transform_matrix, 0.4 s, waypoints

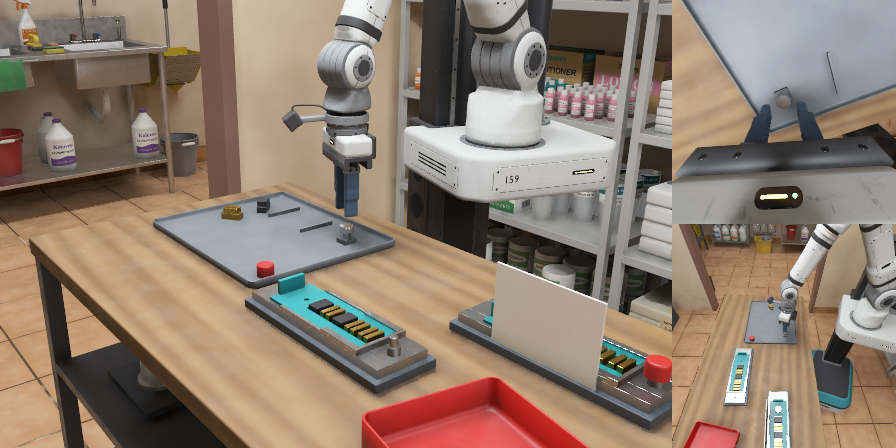R 224 -383 949, 0 0 -100, -100 1 0, 34. Base. Camera 1274 -756 1316, -89 30 -34, 32 95 0
matrix: -0.008 -1.000 0.001 0.224 -1.000 0.008 0.001 -0.383 -0.002 -0.001 -1.000 0.949; gripper: 0.034
base: 0.000 0.000 0.000

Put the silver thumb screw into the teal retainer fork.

matrix: -0.008 -1.000 0.000 0.225 -1.000 0.008 0.002 -0.384 -0.002 0.000 -1.000 0.916
